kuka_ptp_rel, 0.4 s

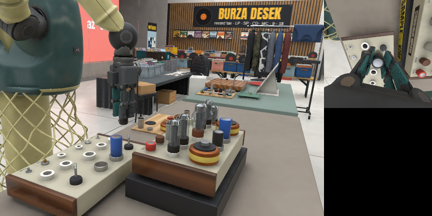R joints 144 41 7 118 -64 -41 -21, 619 -394 189, 0 0 -100, 84 -54 0, 27. Torso joints 723. Base. Camera 941 -1129 409, -25 94 -25, 96 27 4

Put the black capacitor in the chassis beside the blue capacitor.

PTP_REL {A1 4.80, A2 7.12, A3 -5.14, A4 -5.35, A5 0.81, A6 -5.29, A7 -10.89}
GRIP(0.4)
